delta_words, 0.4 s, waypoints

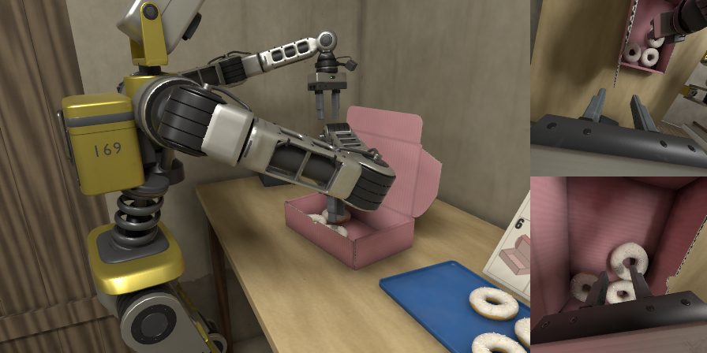R 166 413 890, 0 100 0, -59 0 -81, 38. L 178 191 1110, 1 99 -15, -86 -7 -50, 44. Base. Camera 477, -2 32 95, 100 5 0

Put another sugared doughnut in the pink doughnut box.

R right 31 up 35 near 49 ccw 2 L right 0 B500500500
